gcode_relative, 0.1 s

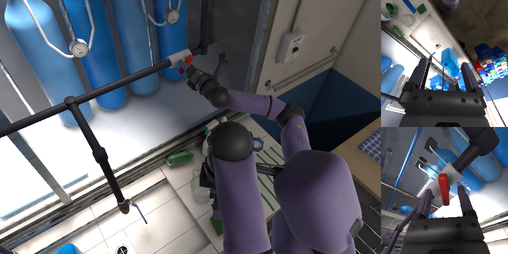R 391 -533 1631, 71 -71 0, -52 -51 -69, 50. L 223 -45 1728, 0 0 -100, 0 100 0, 68. Camera 233 203 2247, 12 -61 -78, -98 -19 0

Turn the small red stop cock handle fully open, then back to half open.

T1 G91 G1 X-5.6 Y6.4 Z-0.4 A0.0 B0.0 C0.0 S67.8
T2 G91 G1 X0.8 Y-0.2 Z-0.1
